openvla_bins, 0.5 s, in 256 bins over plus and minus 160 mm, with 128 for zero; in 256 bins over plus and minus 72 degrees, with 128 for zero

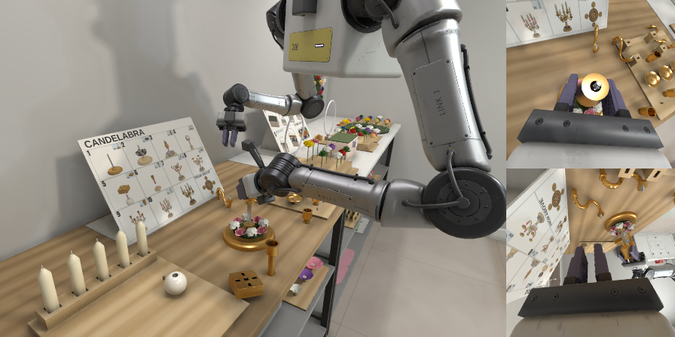R -83 -91 1034, -12 96 -25, 98 8 -17, 15. L -10 57 804, -41 25 87, 87 -16 46, 41. Base. Camera 473, 2 -94 -34

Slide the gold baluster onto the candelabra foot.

128 128 128 128 128 128 40 128 137 131 128 128 128 89 128 128 128
